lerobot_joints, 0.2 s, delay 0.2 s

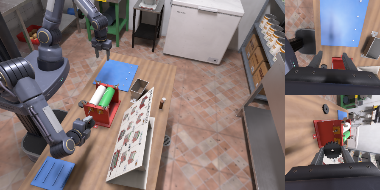R joints 5 52 -33 78 57 90 -53, 516 -219 149, -2 87 -49, -2 49 87, 49. L joints 1 15 9 111 -26 60 -68, 400 217 215, 0 0 -100, 100 0 0, 60. Torso joints 547. Base. Camera 847 -660 933, -13 67 -73, 96 27 8
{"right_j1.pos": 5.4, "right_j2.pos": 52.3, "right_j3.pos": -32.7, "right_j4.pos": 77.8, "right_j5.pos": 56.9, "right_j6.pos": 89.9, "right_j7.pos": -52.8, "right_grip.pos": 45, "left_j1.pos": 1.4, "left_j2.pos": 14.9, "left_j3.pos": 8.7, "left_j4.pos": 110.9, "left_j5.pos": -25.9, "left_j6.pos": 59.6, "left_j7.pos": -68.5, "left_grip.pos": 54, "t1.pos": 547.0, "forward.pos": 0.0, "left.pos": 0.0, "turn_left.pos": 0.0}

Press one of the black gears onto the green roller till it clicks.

{"right_j1.pos": 12.8, "right_j2.pos": 60.1, "right_j3.pos": -25.5, "right_j4.pos": 72.5, "right_j5.pos": 62.5, "right_j6.pos": 97.3, "right_j7.pos": -55.3, "right_grip.pos": 36, "left_j1.pos": 1.4, "left_j2.pos": 14.9, "left_j3.pos": 8.7, "left_j4.pos": 110.8, "left_j5.pos": -25.9, "left_j6.pos": 59.7, "left_j7.pos": -68.5, "left_grip.pos": 54, "t1.pos": 547.0, "forward.pos": 0.0, "left.pos": -0.1, "turn_left.pos": 0.0}
